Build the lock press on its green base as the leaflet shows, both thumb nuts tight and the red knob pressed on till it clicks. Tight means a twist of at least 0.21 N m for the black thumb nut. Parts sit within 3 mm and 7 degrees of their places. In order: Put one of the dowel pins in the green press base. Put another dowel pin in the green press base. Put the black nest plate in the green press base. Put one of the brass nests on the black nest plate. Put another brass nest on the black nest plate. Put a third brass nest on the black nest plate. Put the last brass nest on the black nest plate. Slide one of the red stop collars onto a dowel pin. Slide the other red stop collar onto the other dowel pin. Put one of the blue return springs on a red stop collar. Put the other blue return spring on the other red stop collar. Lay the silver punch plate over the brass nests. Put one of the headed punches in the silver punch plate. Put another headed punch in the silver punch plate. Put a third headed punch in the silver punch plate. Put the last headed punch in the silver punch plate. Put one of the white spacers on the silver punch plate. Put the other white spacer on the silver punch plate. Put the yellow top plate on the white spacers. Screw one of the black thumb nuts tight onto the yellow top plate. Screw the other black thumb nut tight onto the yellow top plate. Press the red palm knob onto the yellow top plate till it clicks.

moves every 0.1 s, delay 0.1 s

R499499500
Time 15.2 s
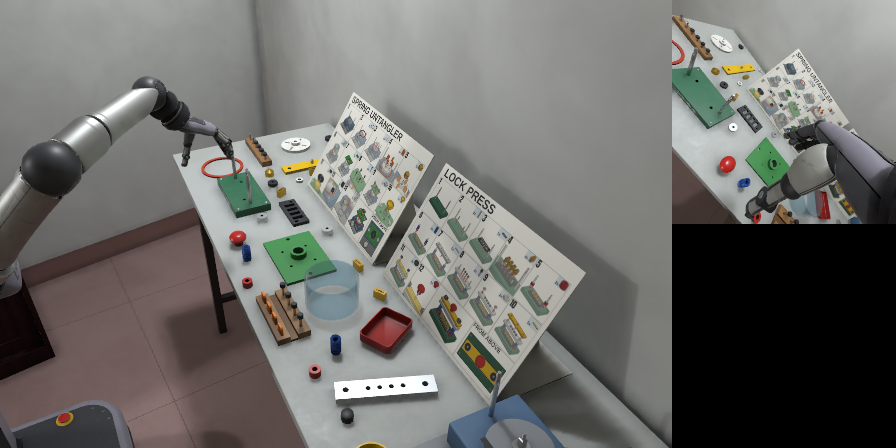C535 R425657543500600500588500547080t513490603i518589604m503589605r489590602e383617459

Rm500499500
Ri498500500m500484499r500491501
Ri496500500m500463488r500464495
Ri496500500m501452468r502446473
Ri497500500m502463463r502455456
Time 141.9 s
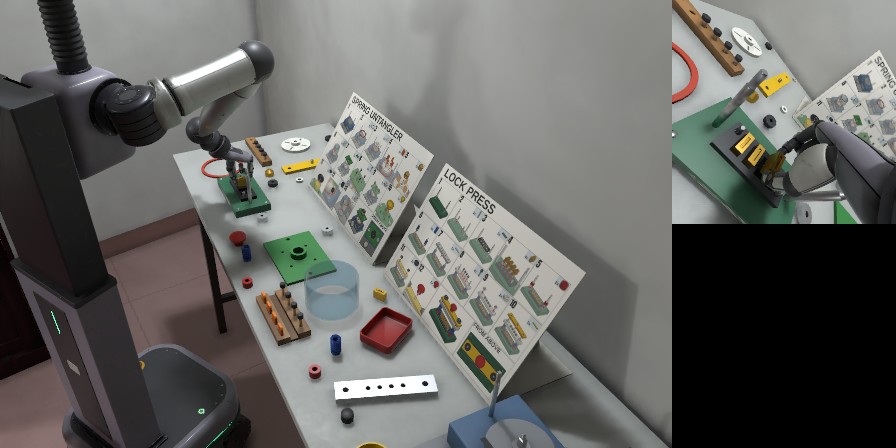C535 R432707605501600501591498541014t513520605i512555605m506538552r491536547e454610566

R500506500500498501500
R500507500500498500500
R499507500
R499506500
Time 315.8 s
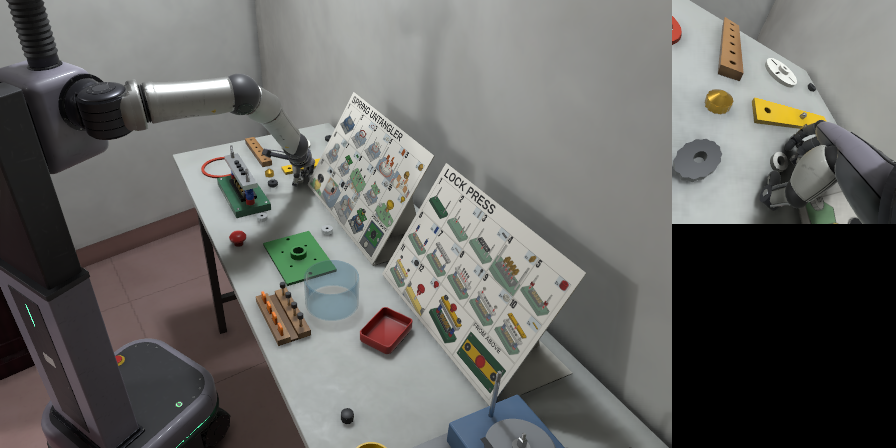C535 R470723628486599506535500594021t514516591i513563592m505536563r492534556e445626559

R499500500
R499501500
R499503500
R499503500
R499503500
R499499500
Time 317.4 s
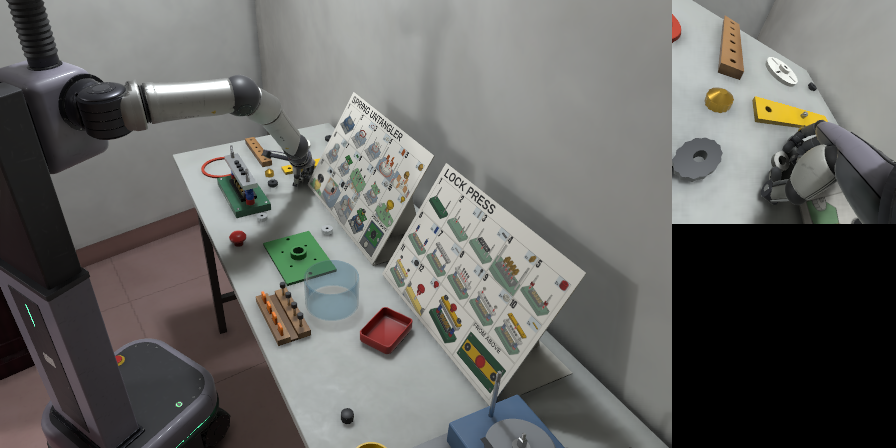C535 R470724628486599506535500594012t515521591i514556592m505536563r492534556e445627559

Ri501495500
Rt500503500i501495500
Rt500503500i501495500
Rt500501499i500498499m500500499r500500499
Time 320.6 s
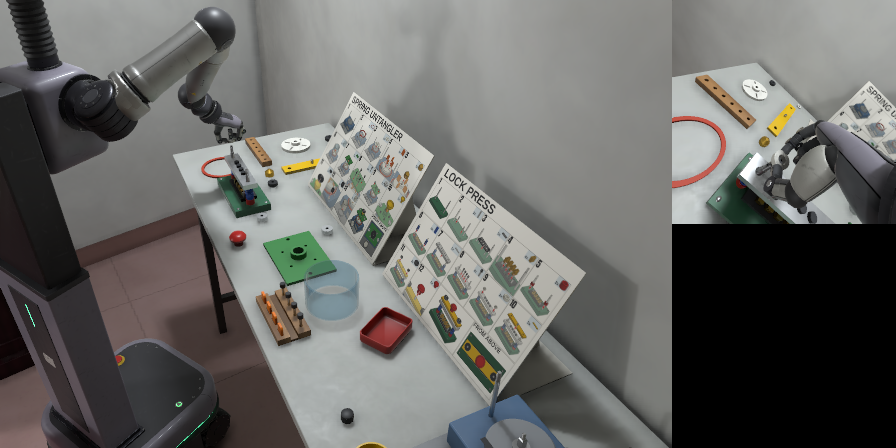C535 R423688624492599515591501542008t515524591i515552592m506537555r492535549e435591563

hold
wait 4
R499500500
R499503501501500500500
R499505501
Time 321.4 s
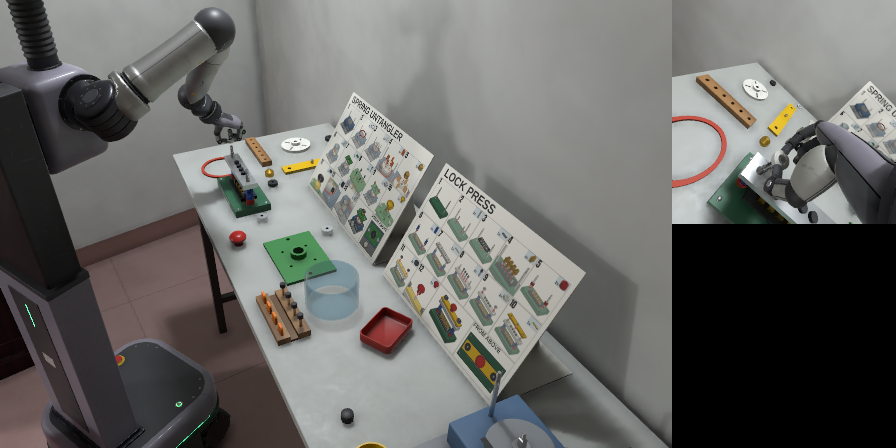C535 R423689624492599515591501542008t515524591i515552592m506537555r492535549e435592563

R499507501501500501500
R499507500
R500507500
R499507500
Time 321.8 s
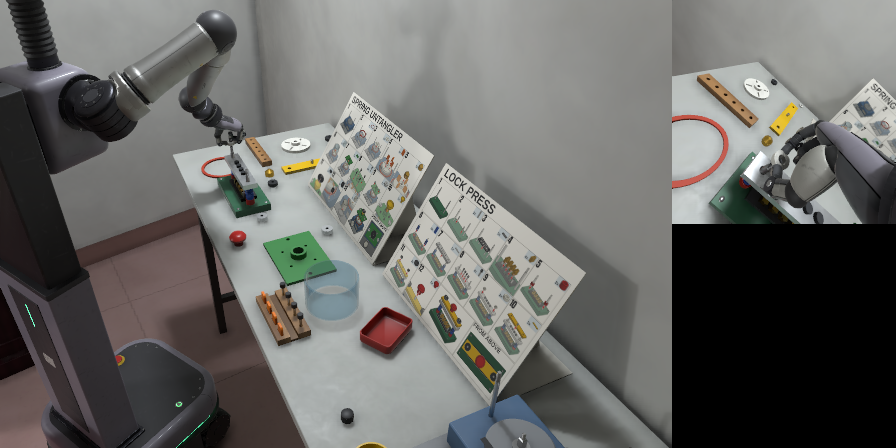C535 R423691624491598516591501542008t515524591i515552592m506537555r492535549e435593564

R499507500
R499507500
R499507500
R499507500
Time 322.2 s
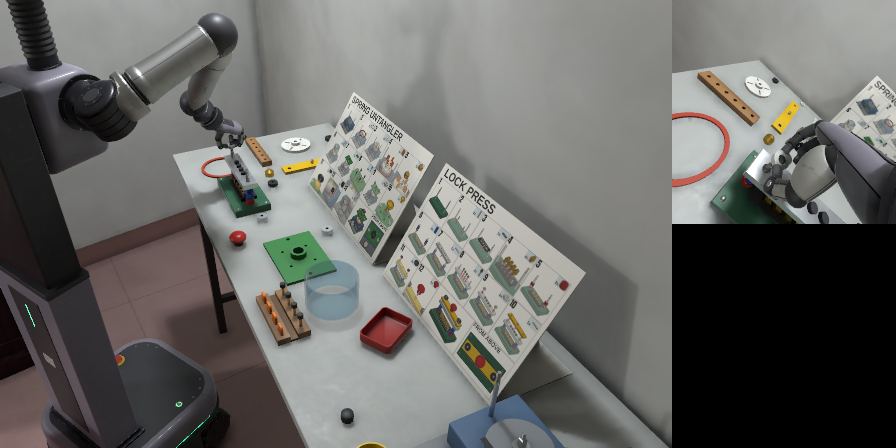C535 R423693624491598516591501542008t515524591i515552592m506537555r492535549e435595565

R499508500
R499508500
R499507500
R499507500
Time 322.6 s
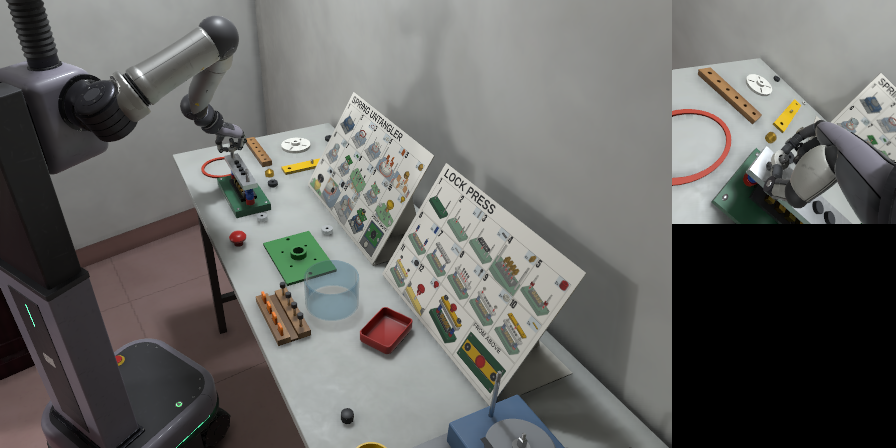C535 R423696624491598516591501542008t515524591i515552592m506537555r492535549e436597566

R499507500
R499507500
R499507500
R499507500
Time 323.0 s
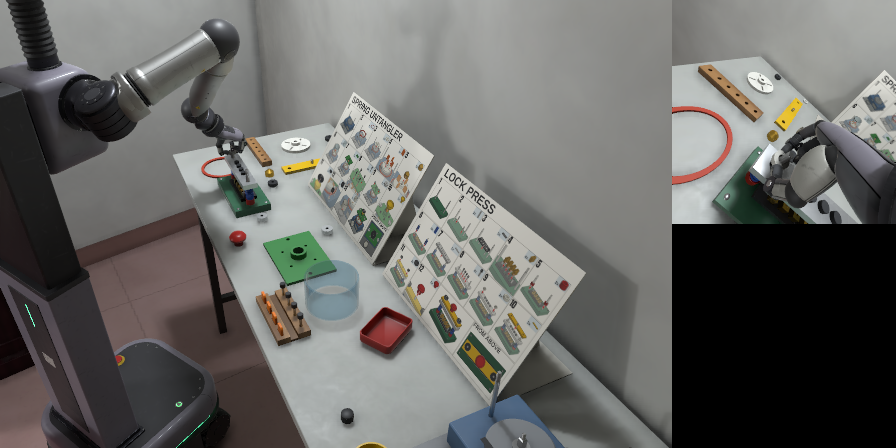C535 R423698624491598516591501542008t515524591i515552592m506537555r492535549e436599567

R499507500
R499507500
R499505500
hold
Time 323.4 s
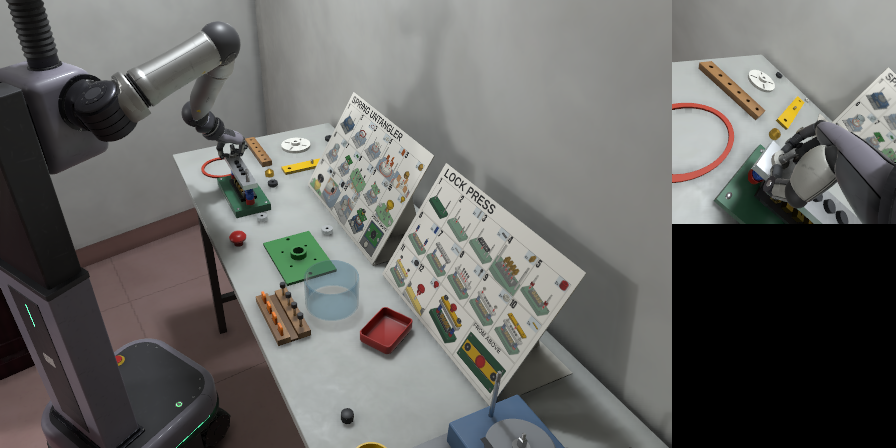C535 R423701624491598516591501542008t515524591i515552592m506537555r492535549e436601568

hold
hold
hold
Rt501502499i500496499r500501500
Rt500501500i500499500r500501500
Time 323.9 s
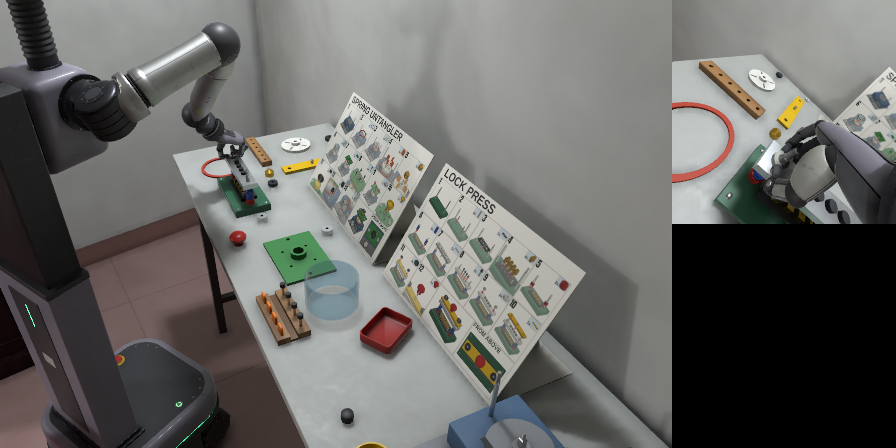C535 R423701624491598516591501542008t515524591i515552592m506537555r492535549e436601568

Rt500499500i500501500r500499500
Rt499498500i500502500r500499500
Rt499496501i500503500
Rt499495501i499505500
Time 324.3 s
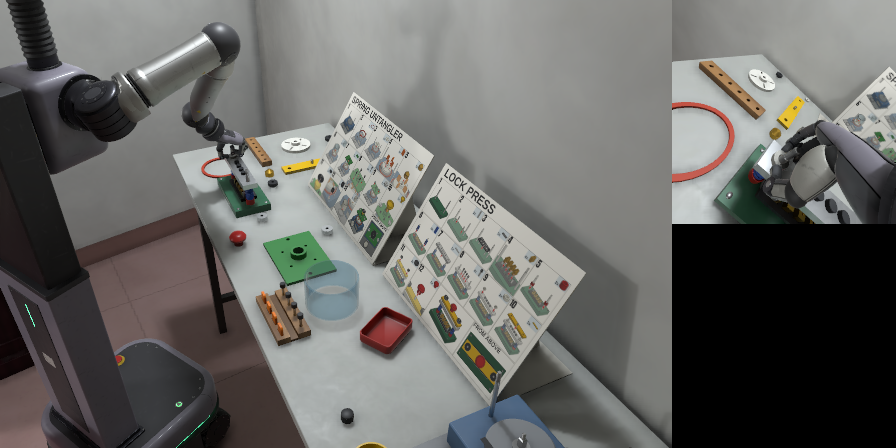C535 R423701624491598516591501542010t514522591i515554592m506537555r492535549e436601568

Rt499491501i499510500m500499503r500500503
Rt499490501i499511500m500500505r500499505
Rt499491500i499509499m500499506
Rt499495499i499506499m500500505r500500504
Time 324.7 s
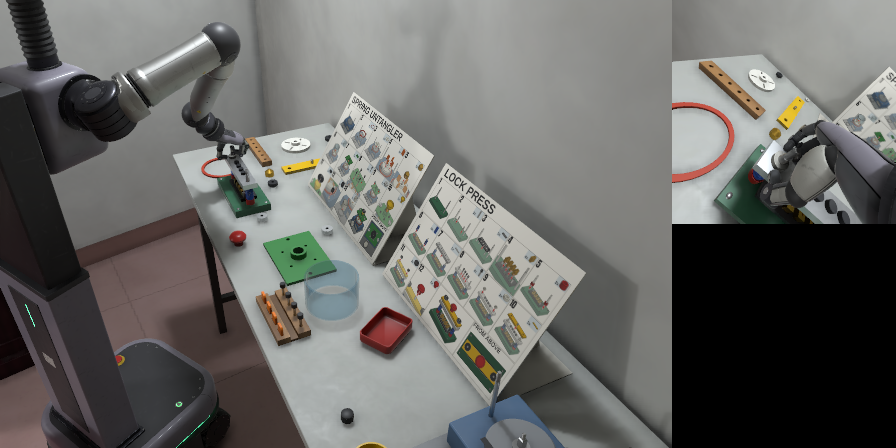C535 R423701624491598516591501542025t513513591i514565591m506537559r492534553e436601568

Rt500500499i500499500
Rt500504500i500497501r500500502
R499496500t501504500i500496501
R500483500t501503500
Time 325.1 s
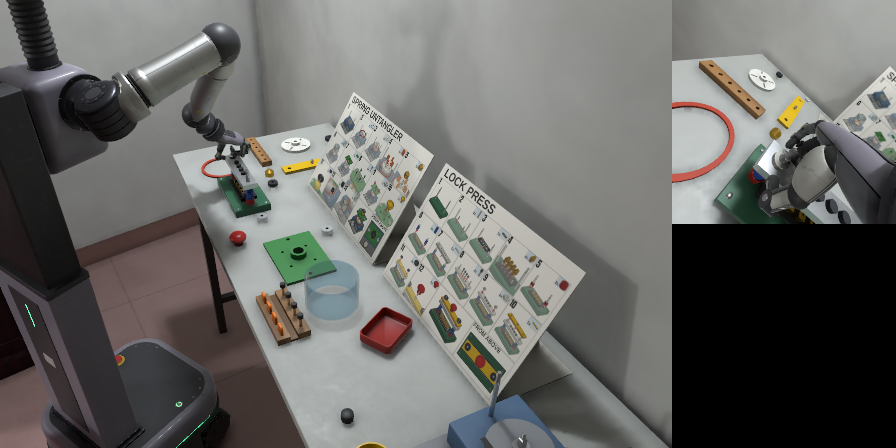C535 R423701624491598516591501542024t513513591i514564592m506537562r492534555e436601568

R504469499500501500500t500502500e502479484
R518463494500508499500e504476477
R534466488500515499500
R549472483499521499500
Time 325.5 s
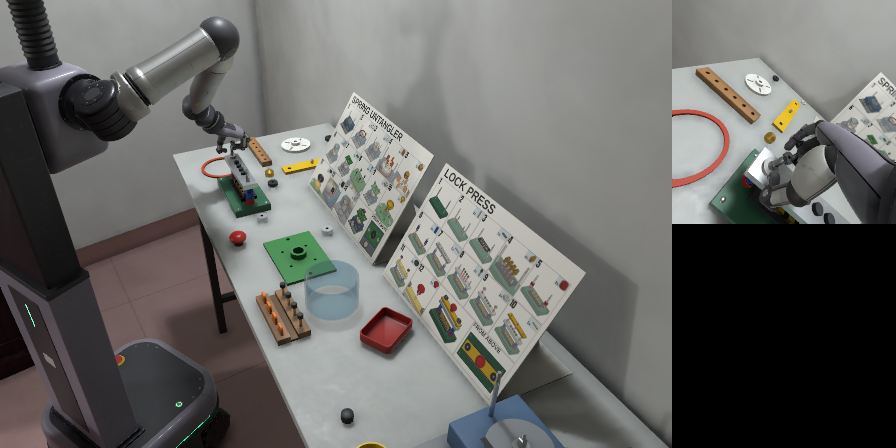C535 R428691623493598516593501536021t513516591i513563592m506537562r492534555e437594563

R557477481499524500500
R560479480499525500500
R560481480499525500500
R556482481499524499500
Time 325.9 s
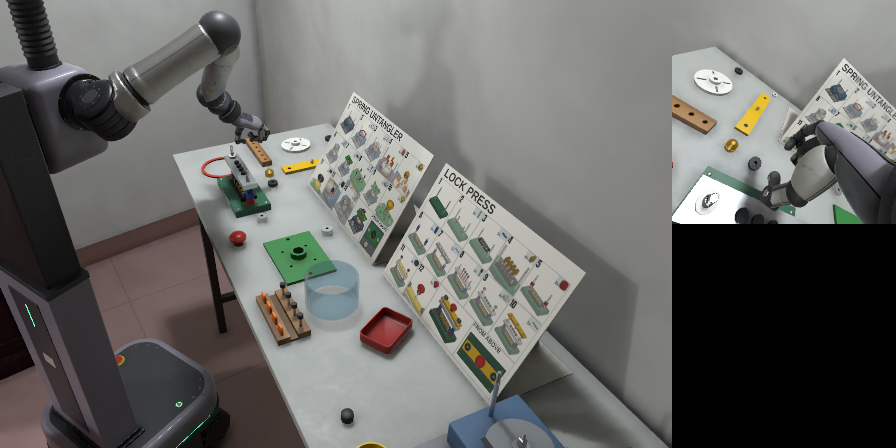C535 R447684617497599517599501510021t513516591i513563592m506537562r492534555e439590553

R549484484499521499500
R533489489500515499500
hold
R505497498500503500500
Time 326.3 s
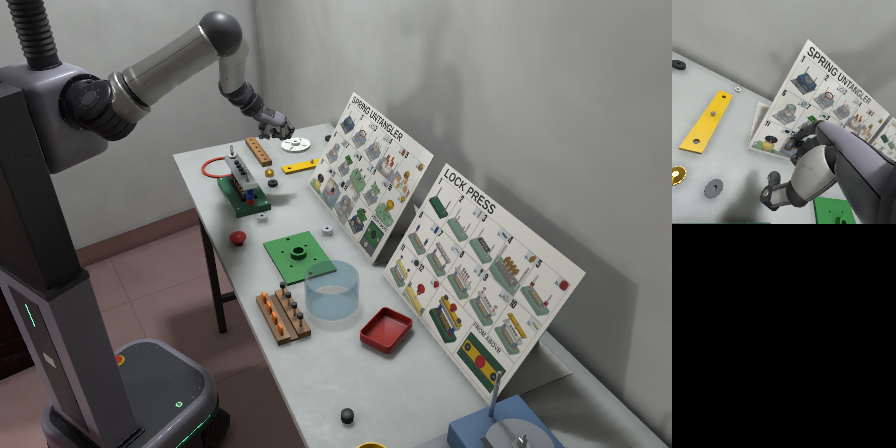C535 R460681613500599517600501491021t513516591i513563592m506537562r492534555e441590549

hold
hold
hold
B503500500
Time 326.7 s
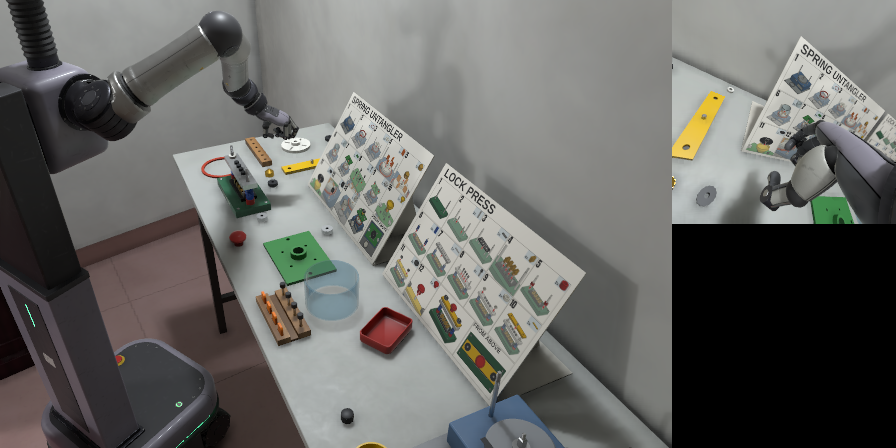C535 R460680613500599517600501491021t513516591i513563592m506537562r492534555e441590549

B513502500
B528504500
B542506500
B553507501
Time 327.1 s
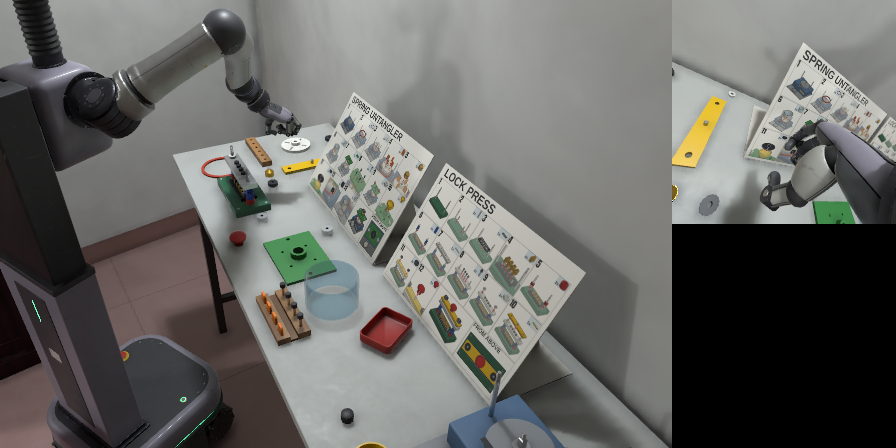C535 R464680620501599517600501491021t513516591i513563592m506537562r492534555e445590557

B560507501
B564508500
B562508500
B557508500
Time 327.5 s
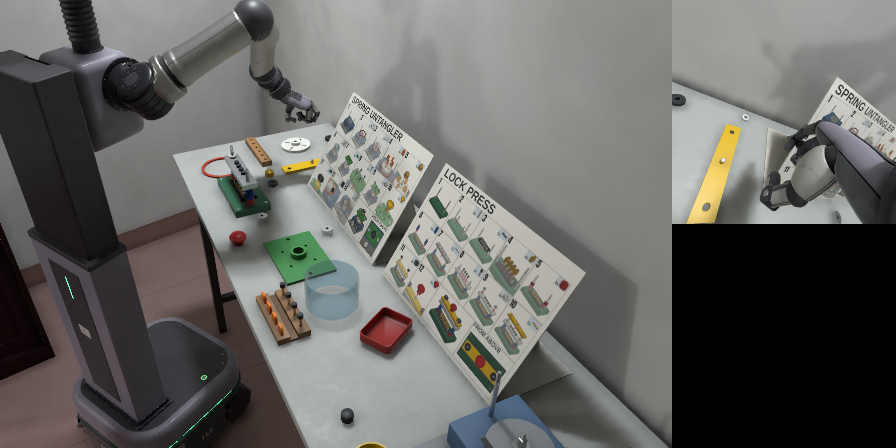C535 R478681647500599516600501491021t513516591i513563592m506537562r492534555e457590580

B549506501
B538505500
B523503500
R498498497
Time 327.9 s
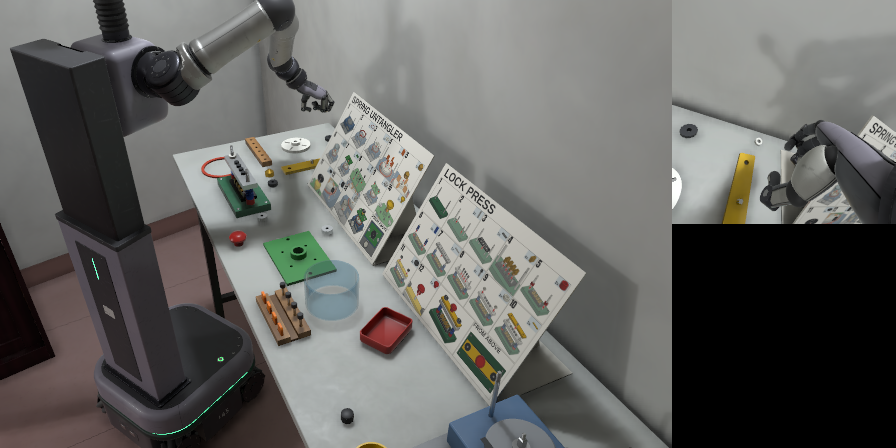C535 R485681659500599516600501491021t513516591i513563592m506537562r492534555e465589594

hold
hold
hold
hold
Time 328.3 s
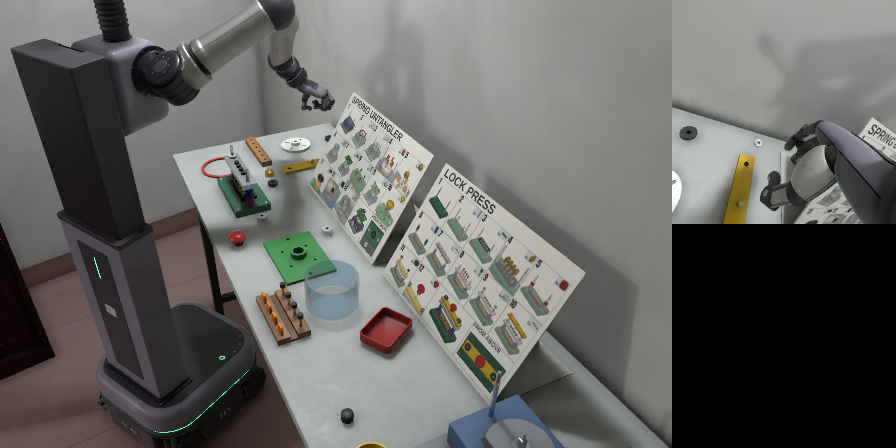C535 R484680658500599517600501491021t513516591i513563592m506537562r492534555e465590594

hold
hold
hold
R509509501500505500500
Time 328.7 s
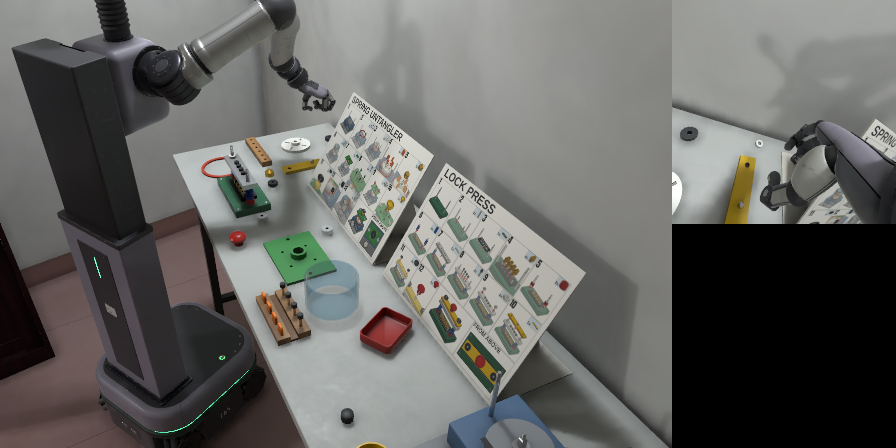C535 R485680658500599517600501491021t513516591i513563592m506537562r492534555e465590594

R520521502500511500500
R532534503499518500500
R538541503499521499500
R542544503499523499500
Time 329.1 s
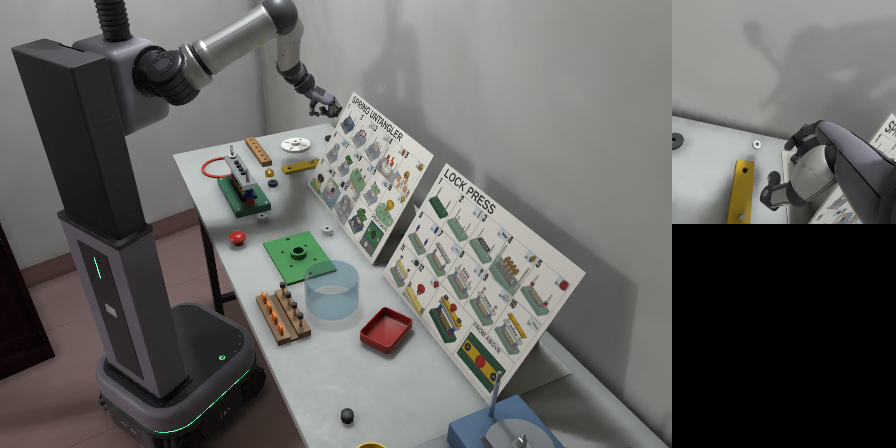C535 R493689659502599516597501476021t513516591i513563592m506537562r492534555e466596601

R543545504499524499500
R544545504500524499500
R542545504500523499500
R532545502500518499500
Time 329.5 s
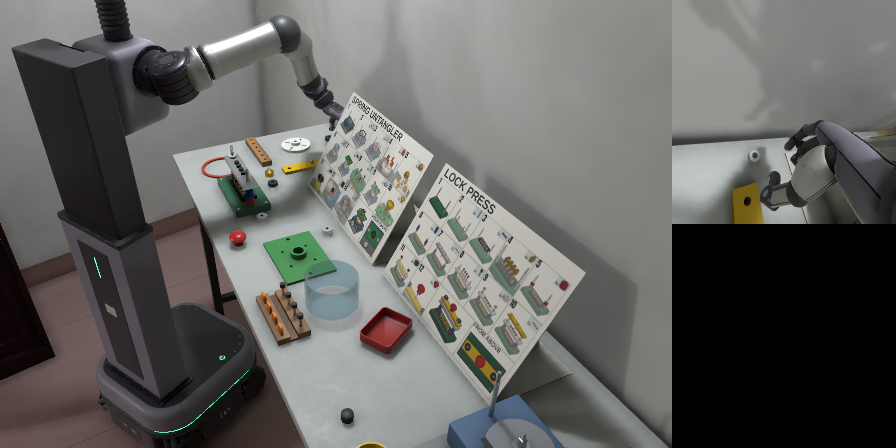C535 R507704660507599513587501451021t513516591i513563592m506537562r492534555e466612610

R521542501500513499500
R510530500
hold
hold
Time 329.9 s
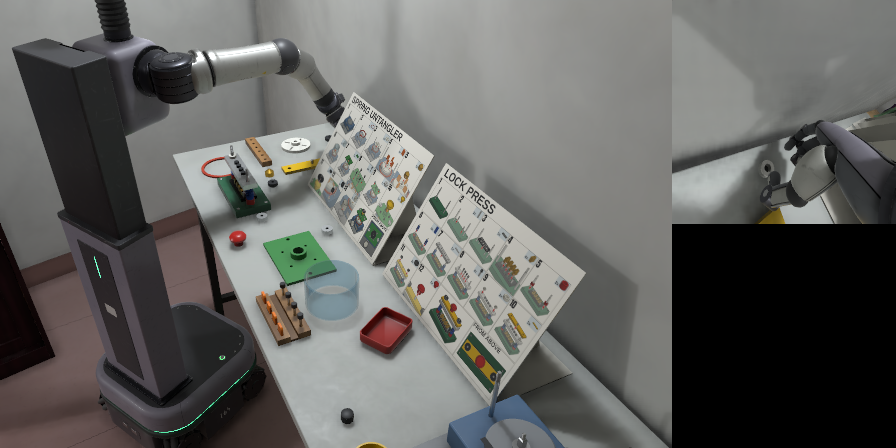C535 R513715661509599512581500442021t513516591i513563592m506537562r492534555e464625615

hold
hold
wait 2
R499509499
R500518498
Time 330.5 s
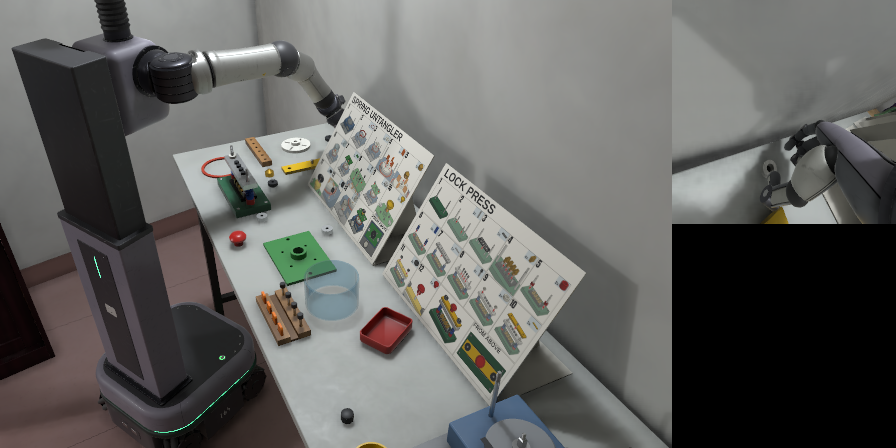C535 R513715661509599512581500442021t513516591i513563592m506537562r492534555e463626615

R499523497
R499520498
R499512499
hold
